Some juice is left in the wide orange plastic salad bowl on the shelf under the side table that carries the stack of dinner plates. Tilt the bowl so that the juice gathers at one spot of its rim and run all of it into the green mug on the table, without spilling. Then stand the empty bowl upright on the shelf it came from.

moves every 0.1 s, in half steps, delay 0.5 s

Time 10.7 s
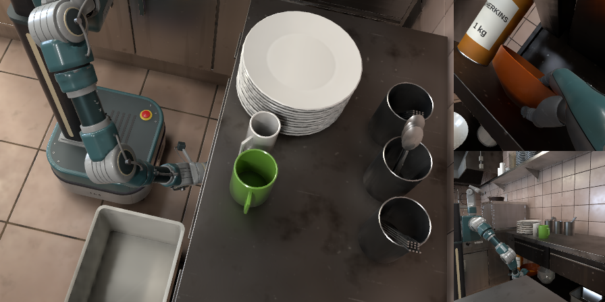C563 R542863418561577519573436523002t516545623i521562625m504562625r487562621l472577609e454777377

Rl500497500
hold
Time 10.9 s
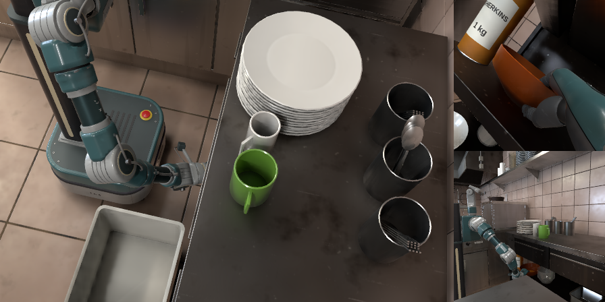C563 R542863418561577519573436523000t516546622i520560624m504561625r487561621l472576609e454777377

hold
hold
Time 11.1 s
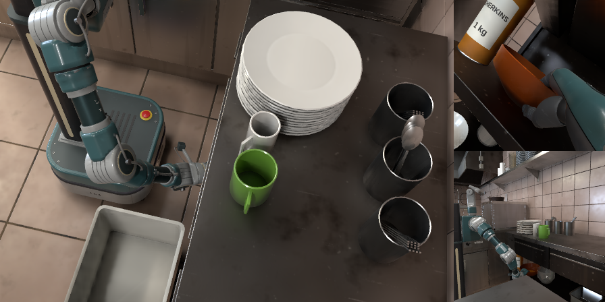C563 R542863418561577519573436524000t515547622i518559624m504560624r488561621l472574609e454777377

hold
R497498503
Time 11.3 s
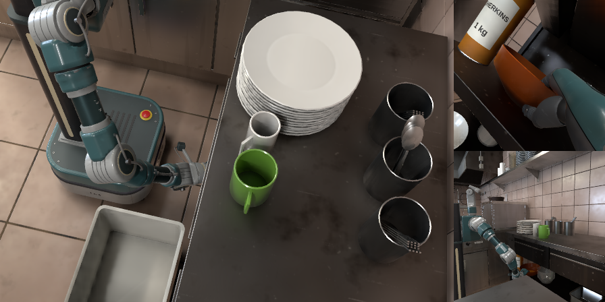C563 R542863418561577519573436524000t516547622i519559624m504560624r488560621l472573609e454777377

R497494503
R496488502
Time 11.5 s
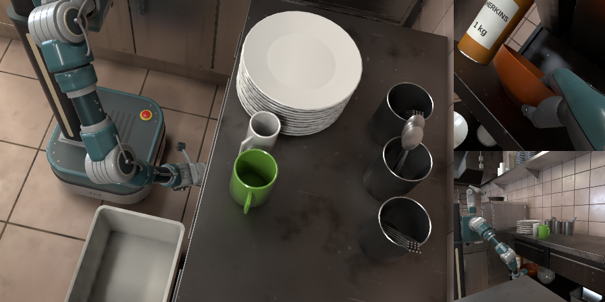C563 R542863418561577519573436524000t517547622i521559624m504560624r488560621l472572609e454777377

R499482502
R500476500e501484487
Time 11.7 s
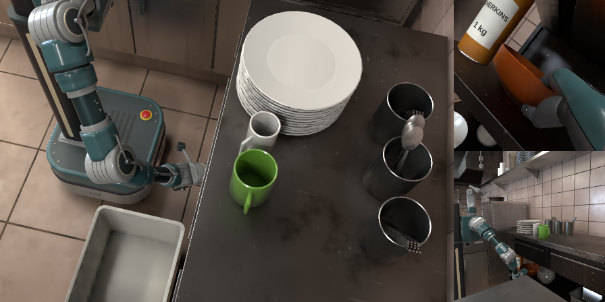C563 R542863418561577519573436524000t517547622i521559624m504560624r488560621l472572609e454777377

R502472501
R500476503t503536477i499483493m500491496l500498500
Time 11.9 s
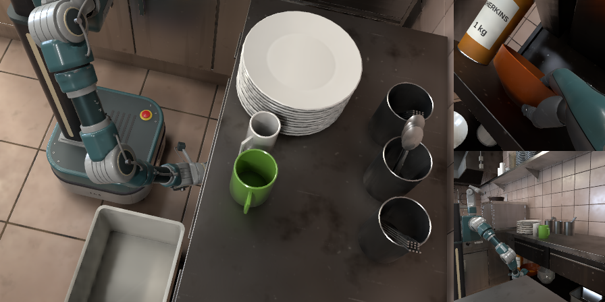C563 R542863418561577519573436524000t517547622i521559624m504560624r488560621l472572609e454777377

R500484500
hold
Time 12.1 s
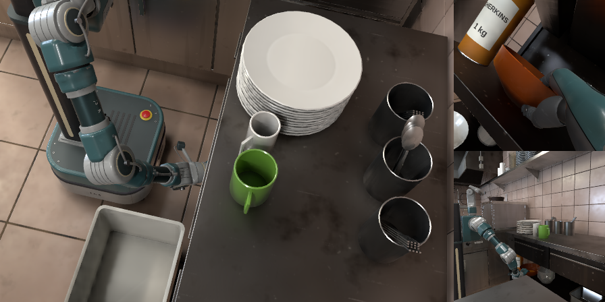C563 R542862418561577519573436524000t517546622i521558624m504559624r488559621l472571609e453776377

Rl500498500
R499496504500500494500
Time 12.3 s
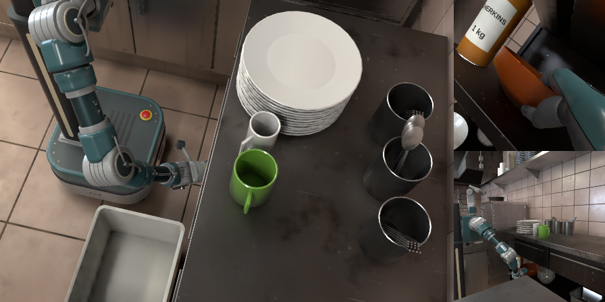C563 R542860418560577519574437523000t517546623i521558624m504558624r488558620l472571609e453775375

hold
R499496502
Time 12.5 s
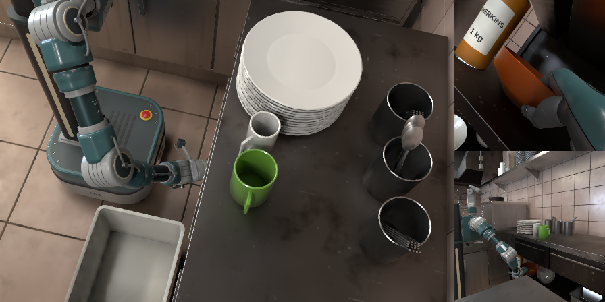C563 R542859418560578519574437523000t517546623i521558624m504558624r488558620l472570609e452774374

R492496501l500498500
R477494502497502497500
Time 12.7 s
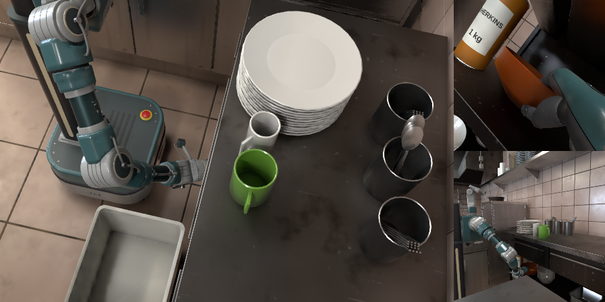C563 R542858418560578519574437523000t517546623i520558624m504558624r488558620l472569609e452773373

R456492504494504498500
R439488506491504498500
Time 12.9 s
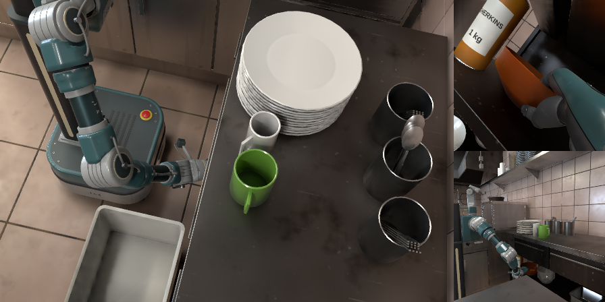C563 R542858418561577519573436523000t517546623i520558624m504558624r488558620l472568609e452773374

R420486507490504499500
R404486507490504499500e443484471
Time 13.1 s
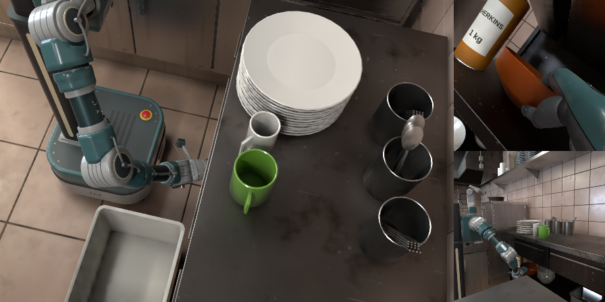C563 R542858418561577519573436523000t517546623i520558624m504558624r488558620l472568609e452774374

R394486503493502499500e446478471
R391488500t502535476r499499500l501498500e449476474
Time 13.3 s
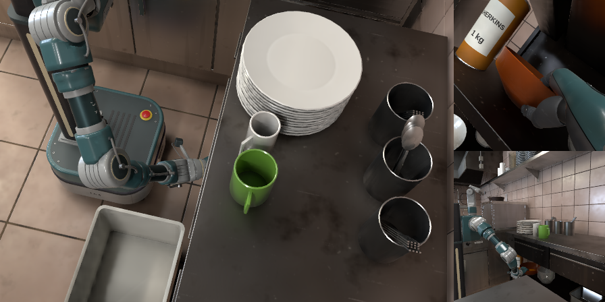C563 R539858418561577518574437524000t517546623i520558624m504558624r488558620l472567609e451773373

R392488493498494496500
R393488486500486497500
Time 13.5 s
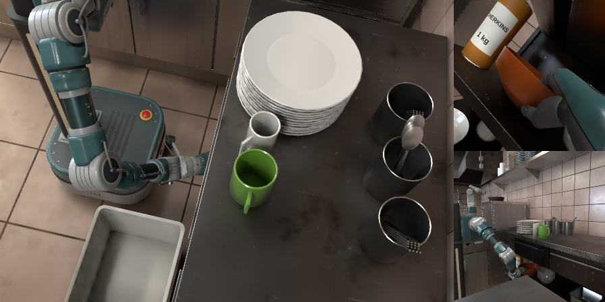C563 R532857419561578514574438525000t517546623i520558624m504558624r488558620l472567609e446773371

R396486473501480496500
R397486463500474497500
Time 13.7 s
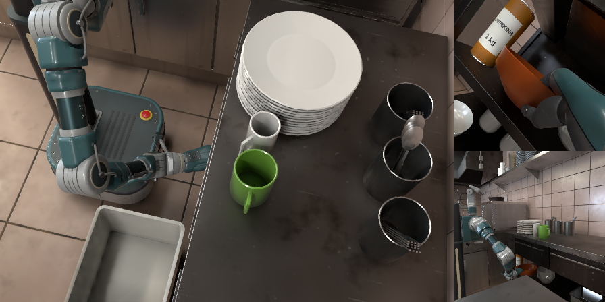C563 R521856419560579510575439526000t517546623i520558624m504558624r488558620l472567609e439771368

R405480454500468497500
R411472449501464498500
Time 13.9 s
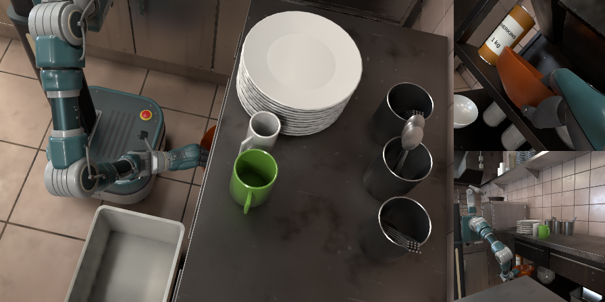C563 R510855419560579510575440526000t517546623i520558624m504558624r488558620l473566609e434768365

R420460446501462498500
R427448444501462498500t502535477i500484493r501498500l499499500
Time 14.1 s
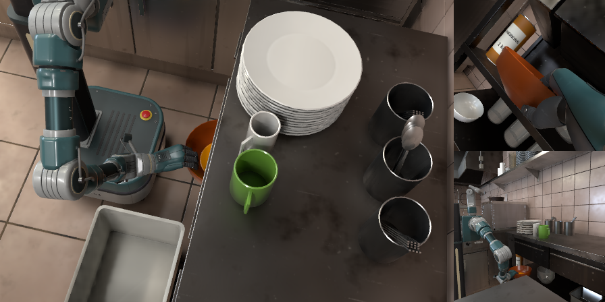C563 R499853417560579513574440531000t517546622i520558624m504558624r487558620l473566609e429765362

R432438444501464498500
R437428448501466498500
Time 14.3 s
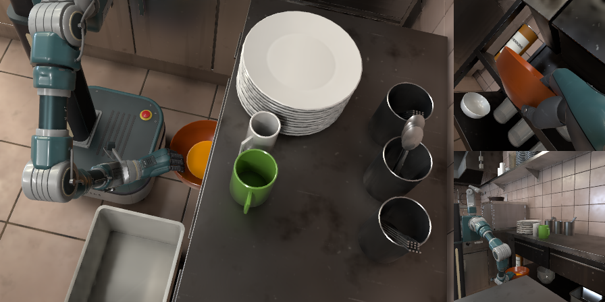C563 R488852412558579519570440538000t517545622i520558624m504558624r487558620l473566609e425759358

R441418452503470497500
R449412455503476497500t501536477i499485494r500497499
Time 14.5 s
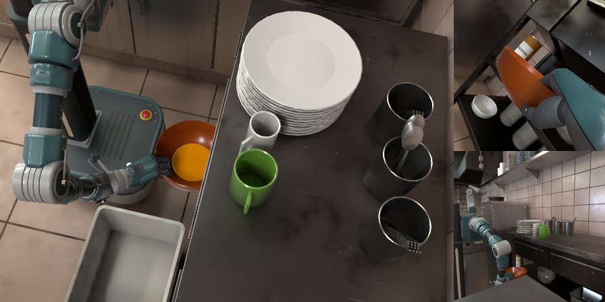C563 R479849407555579526564440547000t517545622i520558624m504558624r487558620l473566609e422752355

R453408456501480498500
R459406459501482498500
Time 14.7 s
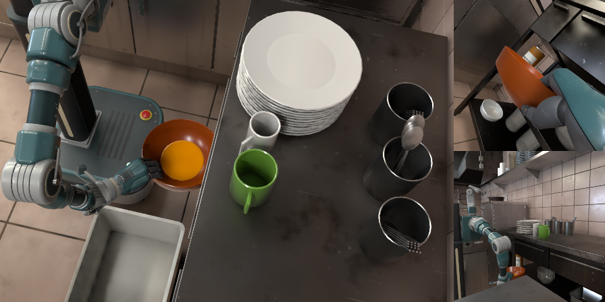C563 R471843401551579533557440555000t517545622i521558624m504558624r488558621l473565609e420744352

R465404458503484497500
R469402460503486497500i500484494l501498500e453430517
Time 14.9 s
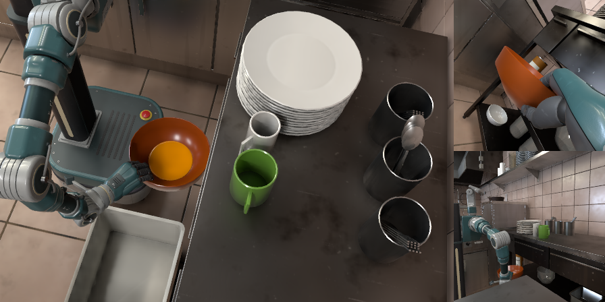C563 R466838397547579538552440560000t517545623i521558624m504558624r488557621l472565609e417736350

R473400458501490498500
R476400458501494498500
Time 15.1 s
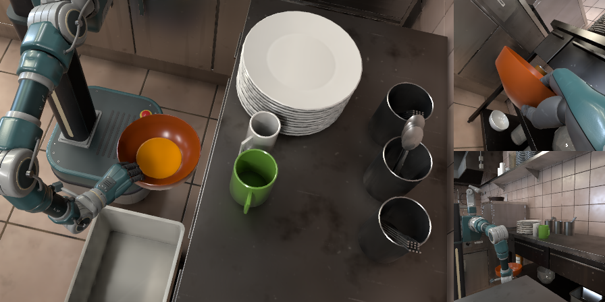C563 R459826392543579543545440566000t517545623i520558624m504558624r488557621l472565609e412727349

R481400457504496498500
R487400457
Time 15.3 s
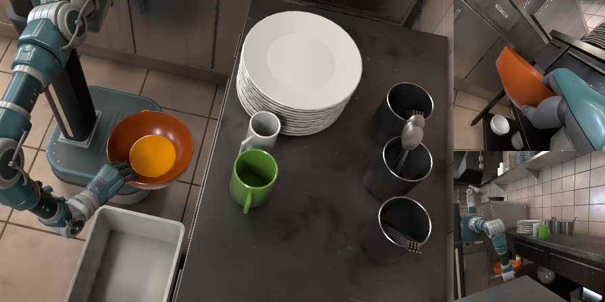C563 R454817387540580545541440569000t516545623i520558624m504558624r488557621l472565609e408717350

R491400455
R495400454503502497500
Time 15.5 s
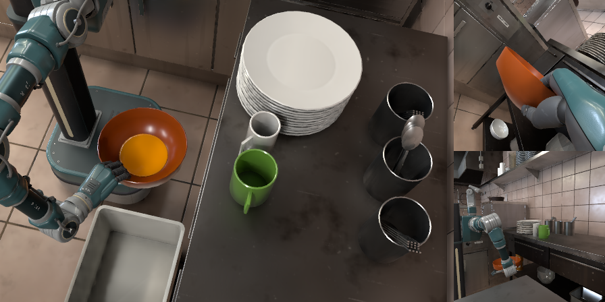C563 R451806383538579547538440571000t516545623i520558624m504558624r488557621l473565609e403709352

R501400453503504497500e478462526
R505400451503506497500e479468524
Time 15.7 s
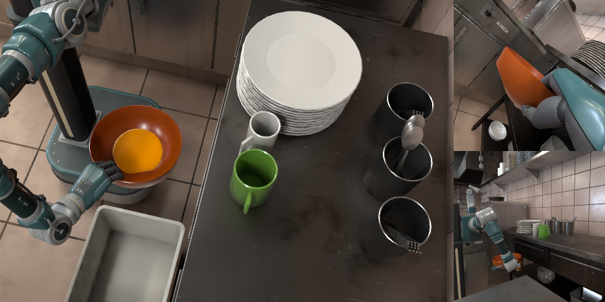C563 R448796378537580547536440572000t516545623i520558624m504558624r488557621l473564609e398701355

R509402450503510497500e487472521
R514404451503512497500t500536477m501493497l499499500e491476519
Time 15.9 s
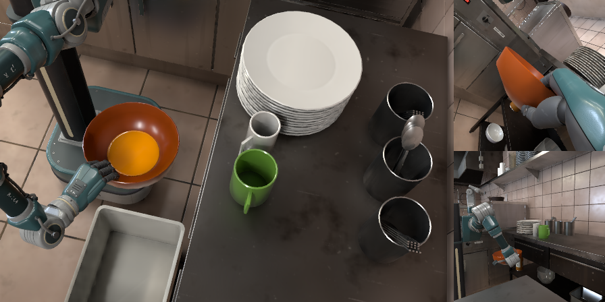C563 R447786373537579548536440571000t516545623i520558624m504557624r488557621l473564609e394694358

R519404450503512497500e493482515
R522404450503514497500e496486510
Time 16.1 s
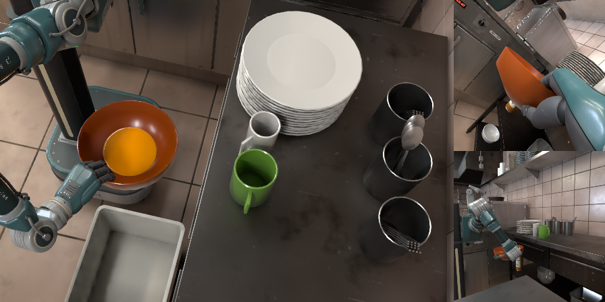C563 R447775368537579548536440571000t516545623i520558624m504557624r488557621l473564609e392688361

R526408449503516497500e502488507
R531410450501516498500e505490504
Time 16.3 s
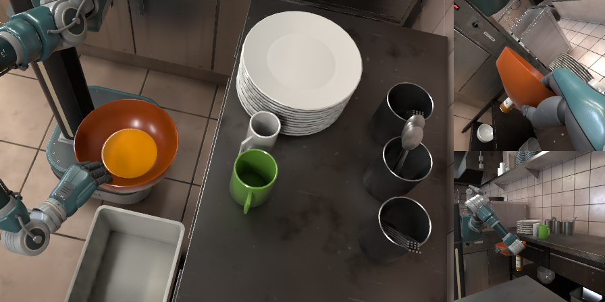C563 R447765362539579547538440570000t516545623i520558624m504557624r488557621l473564609e389684364

R536410449501518496500
R541412450498520493500l501498500
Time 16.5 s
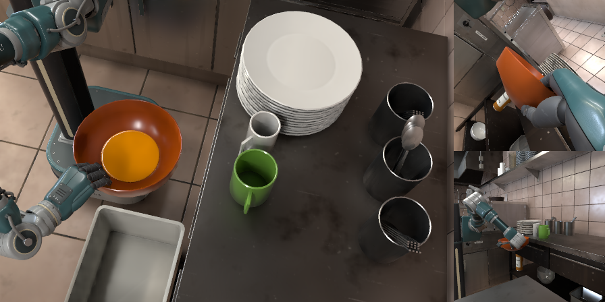C563 R449755357541579545541440568000t516545623i520558624m504558624r488557621l473564609e388680367

R548418451494522489500
R555422452491522489500
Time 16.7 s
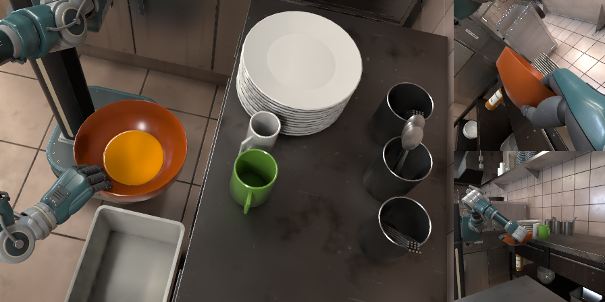C563 R452745351543579543545440566000t516545623i520558624m505558624r488557621l472564609e388678369

R562428453488524487500
R569434454483524486500
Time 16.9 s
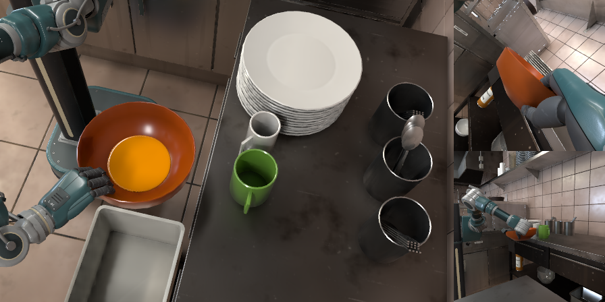C563 R455736345545580541549440564000t516545623i520558624m505558624r488557621l472564609e388676370

R576444458481526486500
R584454462479528484500
